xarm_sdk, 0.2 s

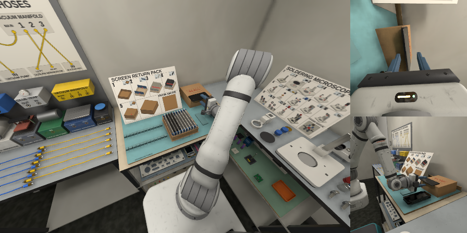R 536 -316 96, 99 0 -12, 12 0 99, 45. Base. Head -23 46. Camera -3 119 612, 64 -27 -72, -39 -92 0
arm.set_servo_cartesian([535.7, -316.3, 95.6, 97.0, -0.1, 90.0])
arm.set_gripper_position(345)
base.move(0.0, 0.0, 0.0)
head.move(-22.9, 46.4)

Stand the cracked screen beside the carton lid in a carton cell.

arm.set_servo_cartesian([543.0, -315.4, 94.7, 96.3, 0.0, 90.0])
arm.set_gripper_position(322)
